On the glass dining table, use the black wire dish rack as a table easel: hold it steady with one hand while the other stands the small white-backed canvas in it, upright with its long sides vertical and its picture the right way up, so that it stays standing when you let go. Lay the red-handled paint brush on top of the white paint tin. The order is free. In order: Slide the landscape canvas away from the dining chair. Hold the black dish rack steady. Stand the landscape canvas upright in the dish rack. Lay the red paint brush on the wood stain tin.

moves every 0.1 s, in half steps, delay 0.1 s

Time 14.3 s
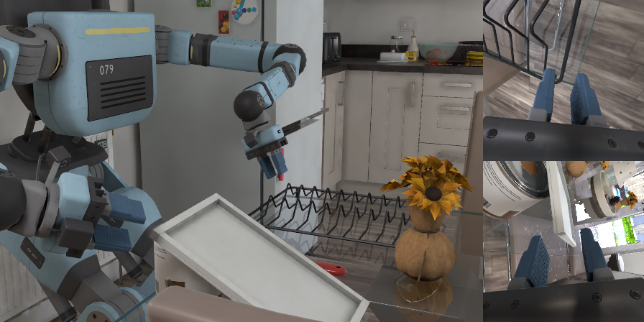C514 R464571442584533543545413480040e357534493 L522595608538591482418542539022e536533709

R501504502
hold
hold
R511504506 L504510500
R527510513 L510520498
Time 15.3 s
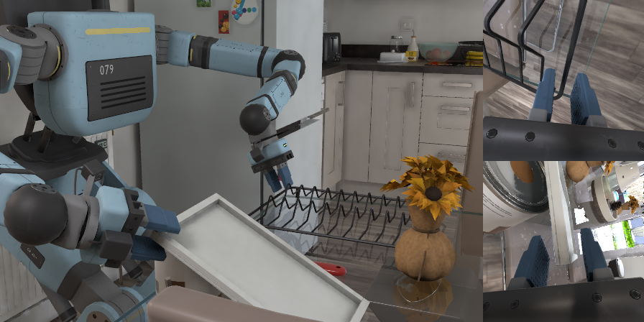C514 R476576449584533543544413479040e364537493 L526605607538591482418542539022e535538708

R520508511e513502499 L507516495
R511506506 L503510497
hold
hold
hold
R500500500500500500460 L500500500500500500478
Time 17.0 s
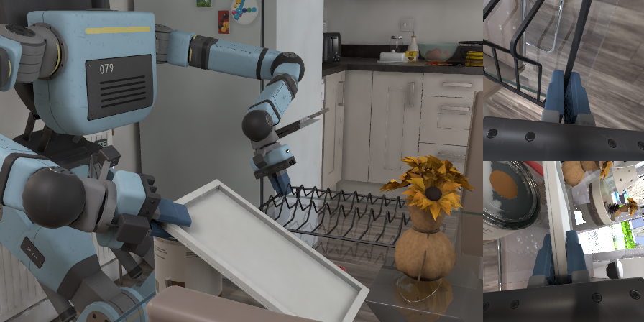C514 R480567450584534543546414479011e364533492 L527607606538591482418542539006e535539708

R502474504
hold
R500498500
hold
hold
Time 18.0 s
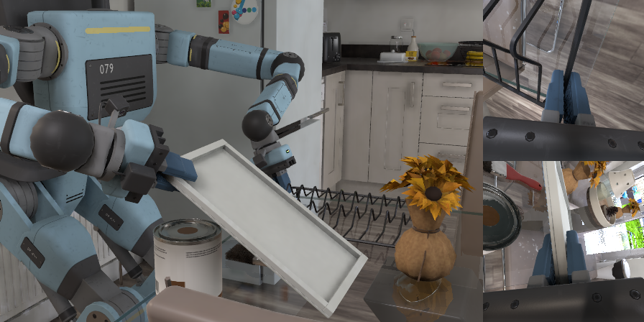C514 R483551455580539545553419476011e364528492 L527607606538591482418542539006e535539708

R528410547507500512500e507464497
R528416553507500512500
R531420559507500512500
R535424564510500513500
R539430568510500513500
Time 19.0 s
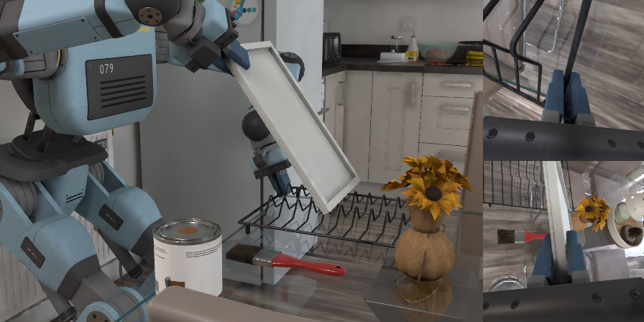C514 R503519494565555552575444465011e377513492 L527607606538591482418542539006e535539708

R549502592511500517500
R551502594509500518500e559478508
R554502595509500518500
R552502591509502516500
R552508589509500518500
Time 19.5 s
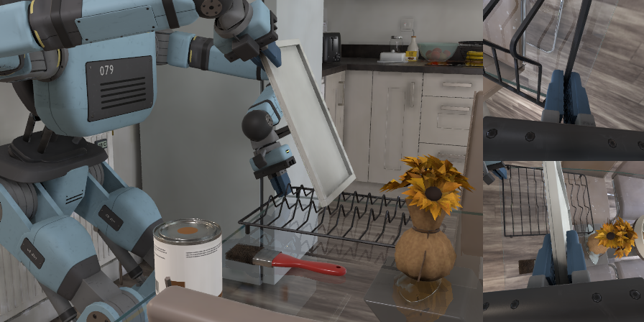C514 R517520520555562556583461460011e393508494 L527607606538591482418542539006e535539708

R552508589509500518500
R556506589510500520500e577478525
R559506591510500520500
R558506589511500521500
R555510577512502523500
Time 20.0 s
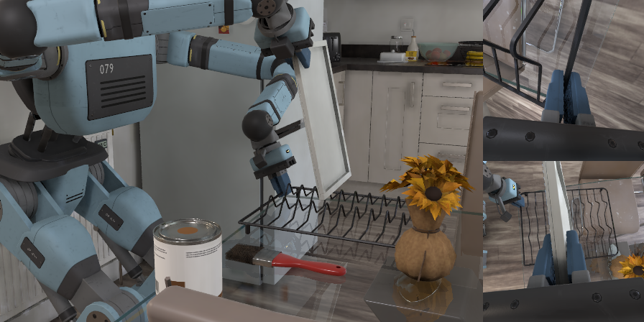C514 R532522545542566563589483458011e415504502 L527607606538591482418542539006e535539708

R550510564511502521500
R534510542509500518500
R519508520506500510500
R507504506504500505500
hold
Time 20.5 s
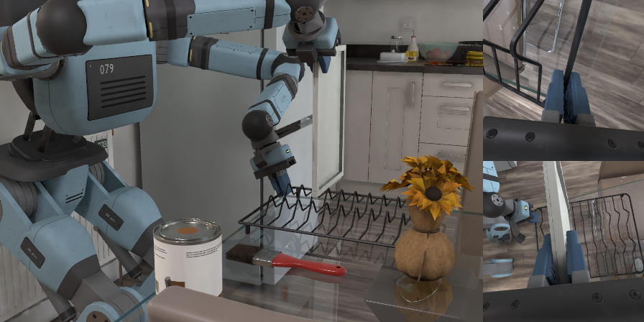C514 R540525555532567567590499457011e427504509 L527607606538591482418542539006e535539708

R500498500
R500498500500502500500
hold
hold
R499508498
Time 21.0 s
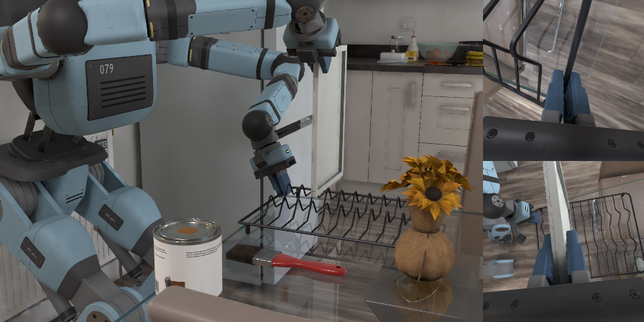C514 R540525555533567567590500456011e427504509 L527607606538591482418542539006e535539708

R501516497
R502526495503498501500e503506501
R500532496e502508499
R494536500499500498500e493514492
R486538503498500494500
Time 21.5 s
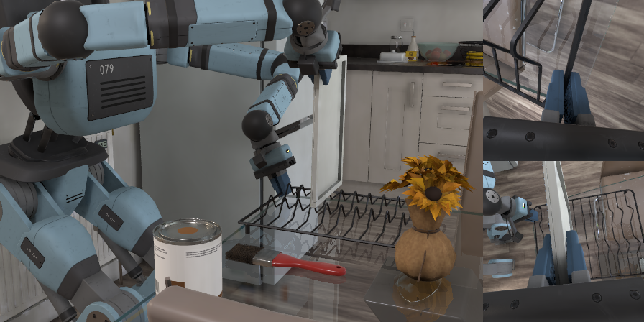C514 R540532554532567567590500457011e427507508 L527607606538591482418542539006e535539708

R479536506497500493500
R477532512497500493500
R479528511497500493500
R484526509498500494500
R487522505498500496500
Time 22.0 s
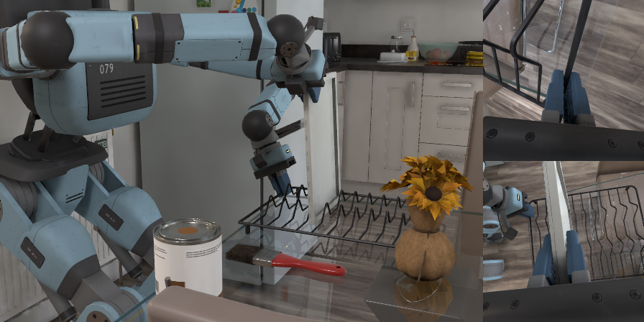C514 R535541557537567565590492457011e421510504 L527607606538591482418542539006e535539708

R491518504498500496500
R495514504
R499512503
R498508501
hold
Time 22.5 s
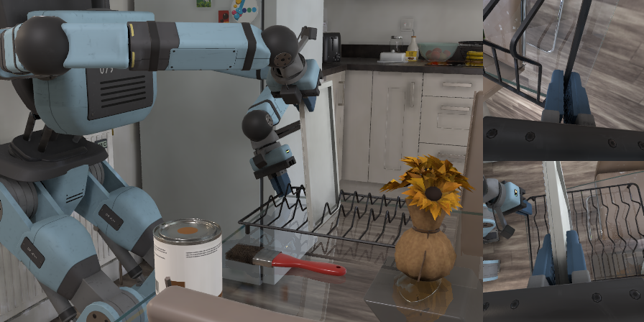C514 R534544557538567564590490457011e419512503 L527607606538591482418542539006e535539708

hold
R500504500
R500504500500500500537
hold
hold
hold
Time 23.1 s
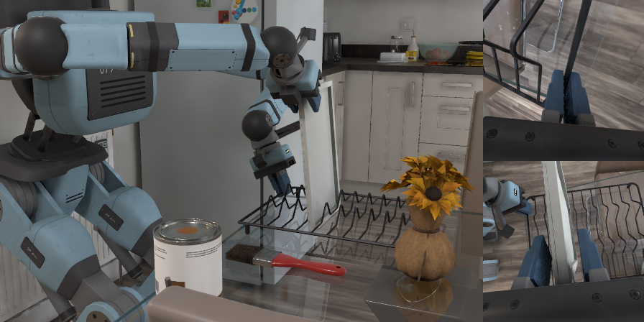C514 R534545557538567564590490457048e419512503 L527607606538591482418542539006e535539708

hold
hold
hold
R492488486501500502512 L500498500500500500517
R483472470
R474458457499504503500
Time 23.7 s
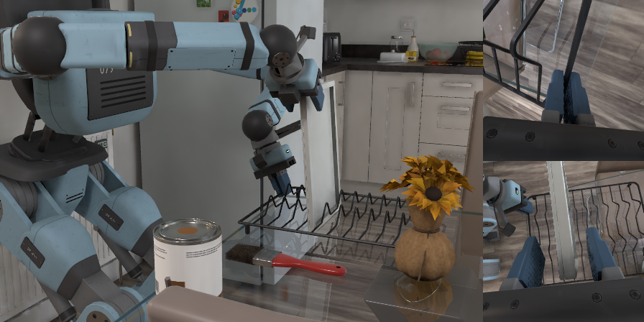C514 R532542554538567564590491457060e417511502 L527607606538591482418542539009e535539708

R470456447498512505500 L498498501
R477472443496522512500e463468489 L493488503
R484496444497528519500e474468494 L487474505
R493518447495530519500 L483454507
R499534451495532519500 L479438511
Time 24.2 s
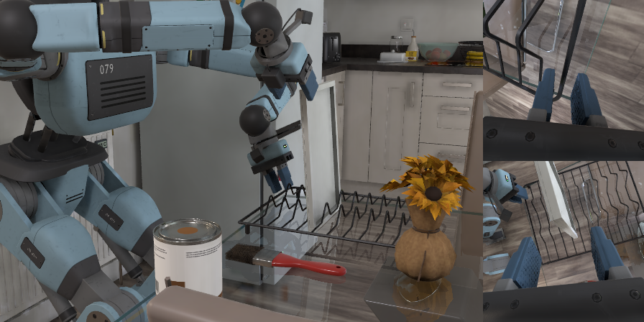C514 R527538539542573554580499439060e409504499 L525601607538591482418542539023e536536709

R502540456495532519500 L473430513e507458508
R505542459495532519500 L472428516
R506542461495532519500e509484505 L472434516
R506542461495532519500 L475442512
R503544460495532519500 L480458508
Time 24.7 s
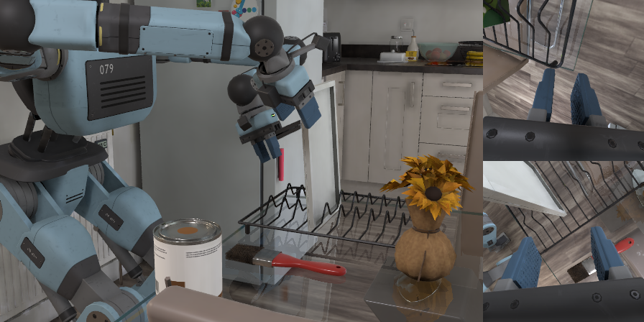C514 R528549528541583538557509418060e410501500 L517582611538591481418542539023e537525711

R502548458495532519500 L487474505
R504544457495532519500 L494486502
R503544460495532519500
R501544461495532519500
R501546461495532519500
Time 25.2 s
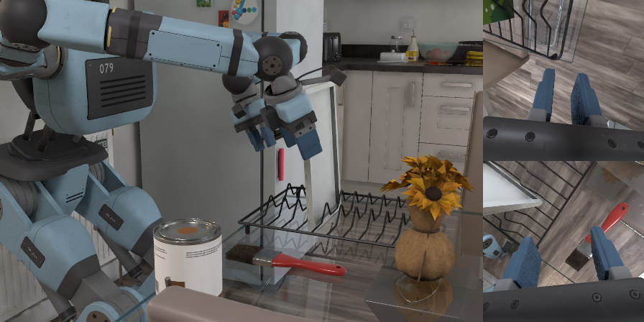C514 R529562516534592522527513405060e415501503 L515579612538591482418542539023e537524711

R501546461495532519500
R502548462495532519500e533498517
R502548467495532519500
R501548471495532519500
R499552472495532519500
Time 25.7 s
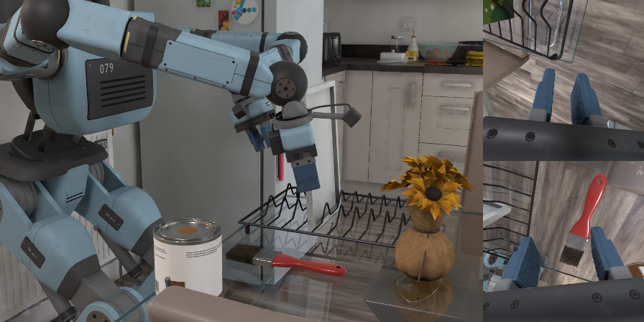C514 R529575507521597510494511401060e424502507 L515579612538591482418542539023e537524711

R498554475495532519500
R498554479495530519500e533530517
R498554484495530519500e530538516
R497552486494530517500
R498546490495526515500
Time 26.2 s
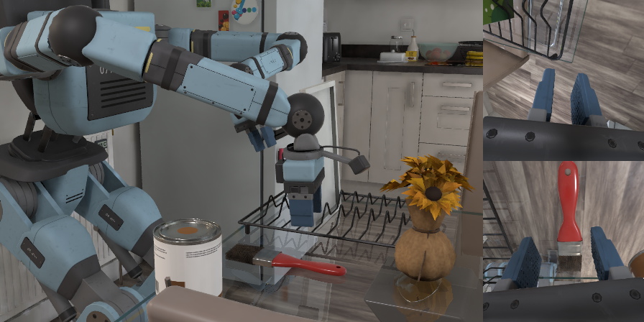C514 R528590501504600501464503407060e433510512 L516579612538591482418542539023e537524711

R500540494497516510500
R501534497
R500520500
hold
hold
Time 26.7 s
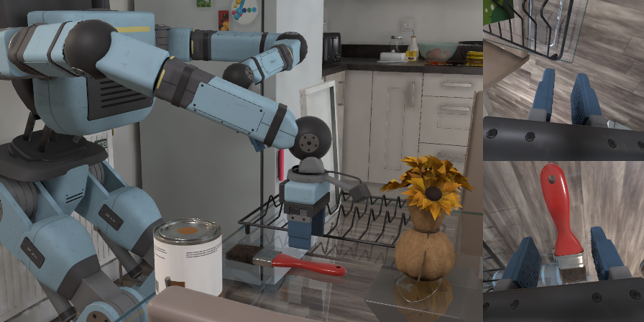C514 R528597500500600500457500410060e436514514 L515579612538591482418542539023e537524711

R500500500
R500504500
R499512498
R501520497
R501534497
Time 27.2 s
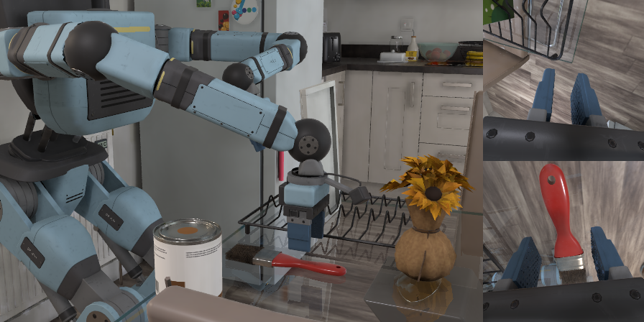C514 R528599500500600500457500410060e437515514 L515579612538591482418542539023e537524711

R500542500500498500500
R500540500
R500532500
R500524500
R499518498
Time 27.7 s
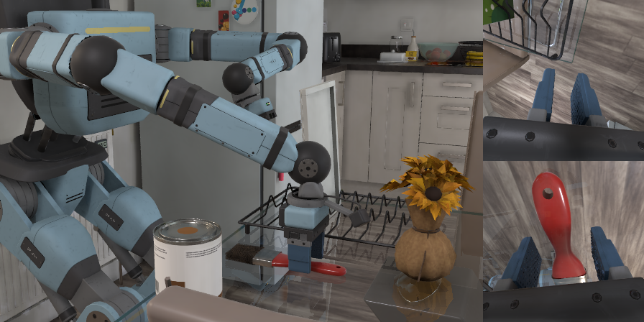C514 R528609500500600500458500409060e439522515 L515579612538591482418542539023e537524711

hold
hold
hold
R500500500500500500460
R500502500500500500460
R500502500500500500460
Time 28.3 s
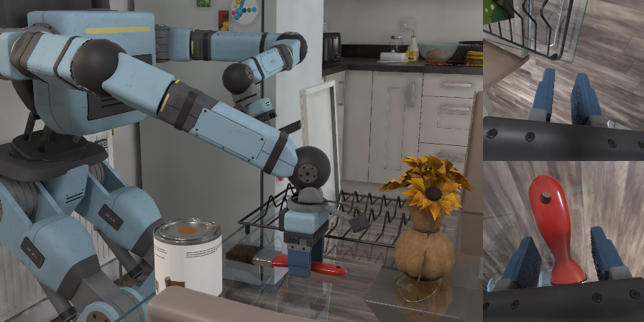C514 R528610500500600500458500409042e439522516 L515579612538591482418542539023e537524711

R500500500500500500469
hold
hold
R500492500
R501478502
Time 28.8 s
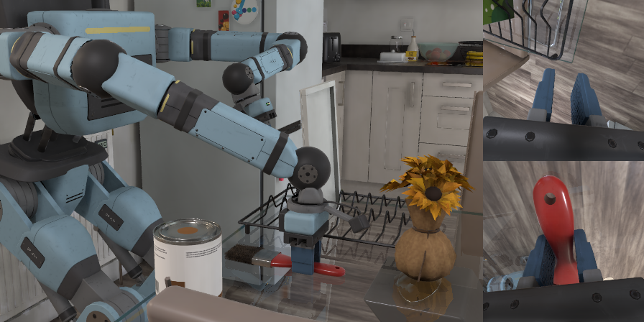C514 R528610500500600500458500409026e439522515 L516579612538591482418542539023e537524711

R500460500
R500446500
R500448500
R500462500
R501478502
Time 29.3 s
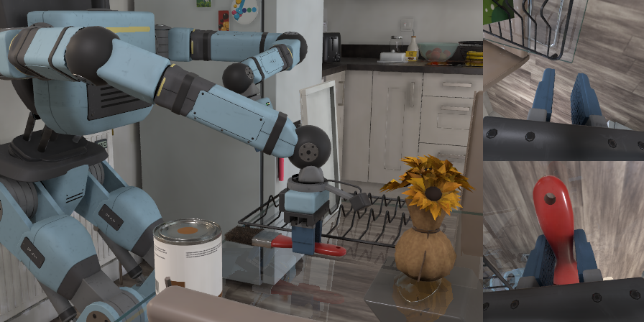C514 R528599500500600500458500409026e436515514 L515579612538591482418542539023e537524711

hold
hold
R500500500
hold
R497490499
R497474497
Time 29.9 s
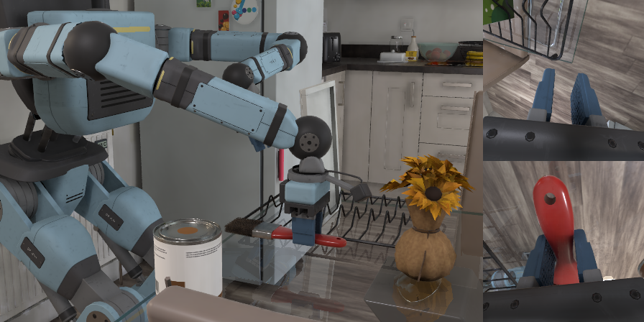C514 R529597500500600500458500409026e436514513 L516579612538591482418542539023e537524711

R491452493e489466494
R483430485
R474418474
R463418463
R451430453
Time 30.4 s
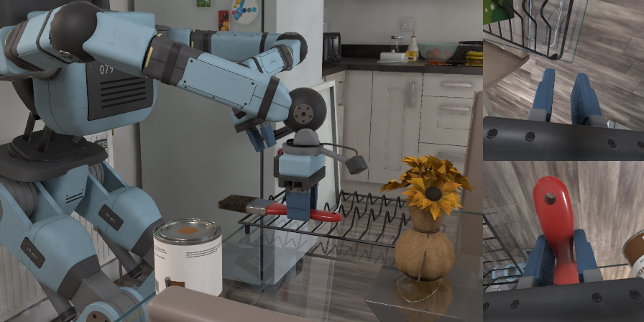C514 R524580496500600500458500409026e428503509 L516579612538591482418542539023e537524711

R442448448
R433468443e432498465
R427484437e429508464
R424494431
R427498433
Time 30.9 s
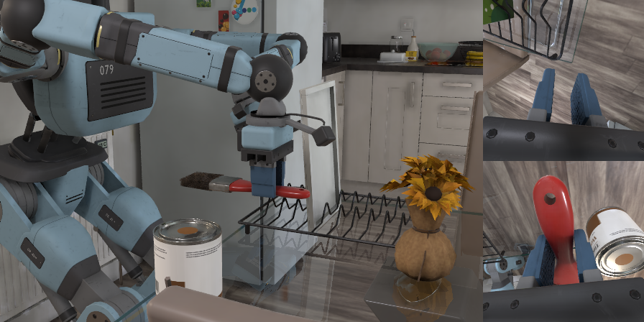C514 R506570480500600500458500409026e409501500 L516579612538591482418542539023e537524711

R433510441
R442522448
R459530463
R479532480
R494522496
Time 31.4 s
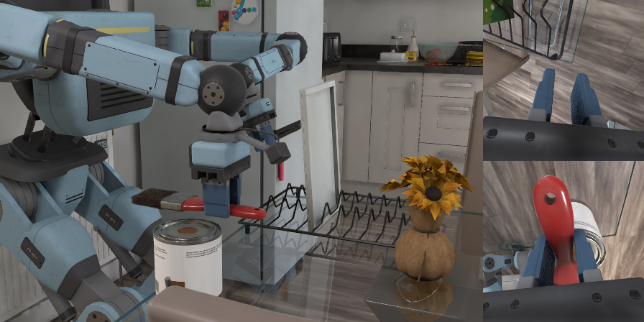C514 R491575466500600500458500409026e399505496 L515579612538591482418542539023e537524711

R498508501
hold
hold
hold
hold
R500504500
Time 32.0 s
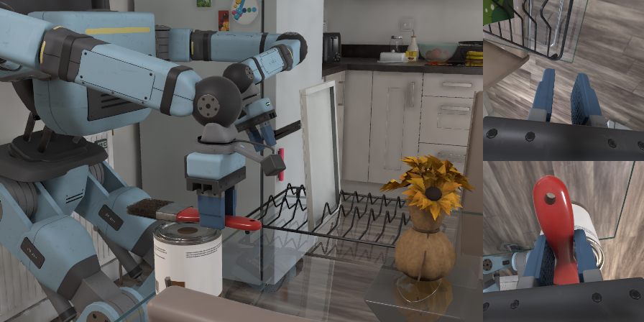C514 R491577466500600500458500409026e399505496 L515579612538591482418542539023e537524711

R500510500
R500514500
R503518501
R501514502
R501510502
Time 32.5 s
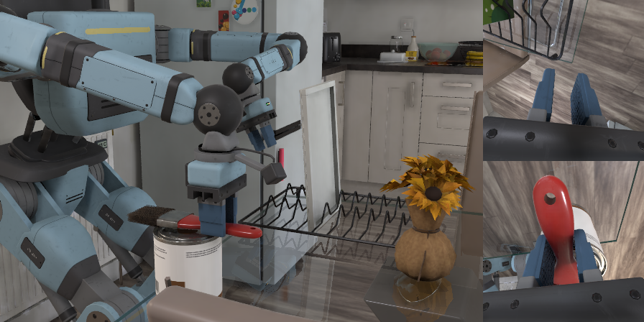C514 R491581466500600500458500409026e399507496 L516579612538591482418542539023e537524711

hold
hold
hold
R500502500500500500526
hold
hold
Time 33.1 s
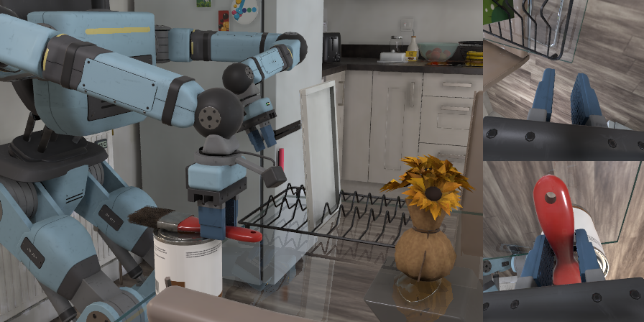C514 R491581466500600500458500409051e400507496 L515579612538591482418542539023e537524711

hold
R499490498
R499470498
R496442502e487470501
R490414506e477458501
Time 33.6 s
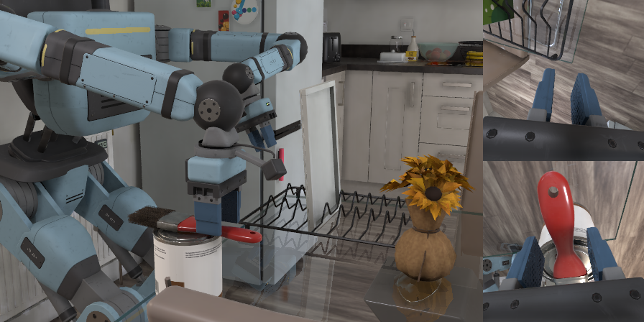C514 R491575466500600500458500409052e398504496 L516579612538591482418542539023e537524711

R477406514e461458499
R461416520
R457436522
R466458516
R480478510
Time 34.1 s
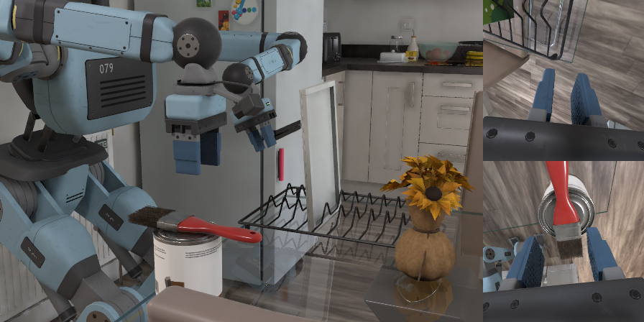C514 R482554471500600500458500409052e385496495 L515579612538591482418542539023e537524711

hold
hold
R500500500
hold
R500500500
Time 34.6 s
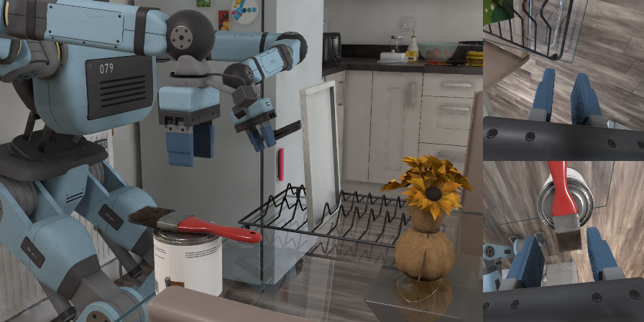C514 R481553471500600500458500409052e384496495 L515579612538591482418542539023e537524711

hold
hold
hold
hold
hold
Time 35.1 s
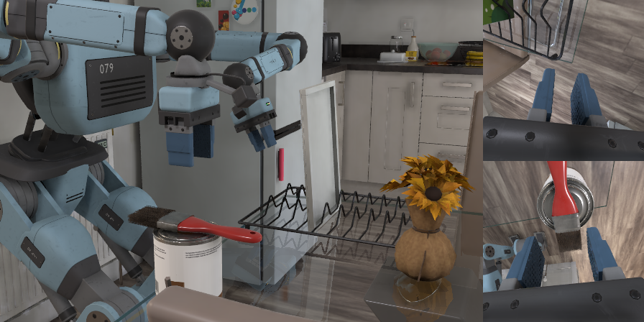C514 R481553471500600500458500409052e384496495 L515579612538591482418542539023e537524711

done
